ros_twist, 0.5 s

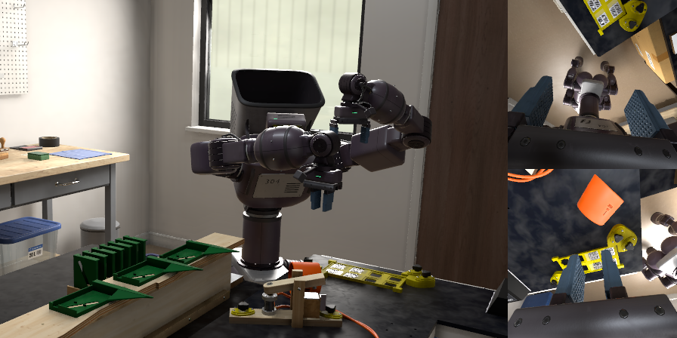R 854 -90 258, 0 0 -100, -78 -62 0, 25. L 632 86 414, 0 0 -100, 0 -100 0, 94. Camera 2370 -745 654, -94 28 -18, 28 96 4

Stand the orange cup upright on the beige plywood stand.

right_twist: {linear: {x: 0.001, y: 0.000, z: 0.001}, angular: {x: -0.01, y: 0.02, z: -2.00}}
right_gripper: {position: 0.094}
left_twist: {linear: {x: 0.000, y: 0.000, z: 0.000}, angular: {x: 0.00, y: 0.00, z: 0.00}}
left_gripper: {position: 0.094}
